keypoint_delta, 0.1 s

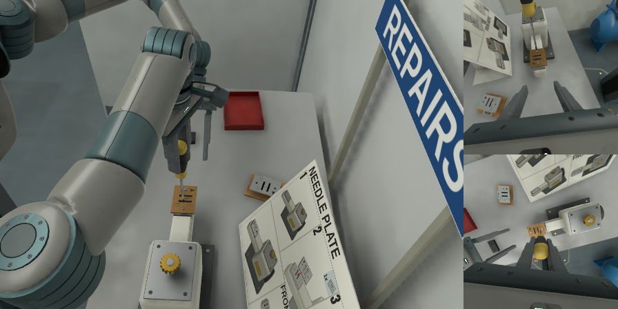R -82 594 500, 0 100 0, -44 0 -90, 29. L -77 741 645, -2 74 -67, -100 0 3, 70. Base. Camera 870, 3 75 66, 100 -4 0

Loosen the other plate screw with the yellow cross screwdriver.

R501500493489500472509500527 L500500500 B500500500
